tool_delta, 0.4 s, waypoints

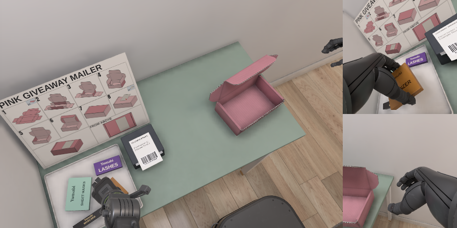R 530 737 544, -60 79 -13, -32 -8 94, 43, tips 13 11 105, 18 66 106, 3 67 106, -10 67 102, -23 68 92. L -180 831 120, -1 100 0, 73 1 -69, 66, tips 13 1 105, 18 -79 107, 3 -76 106, -11 -76 102, -24 -78 91. Base. Camera 1738, 0 91 41, 100 0 0

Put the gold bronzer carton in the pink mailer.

R500500500500500500501t500500500m500500500r500500500l500500500 L636539498499500505485t498481501i500504501m501510499r501506500 B500500500
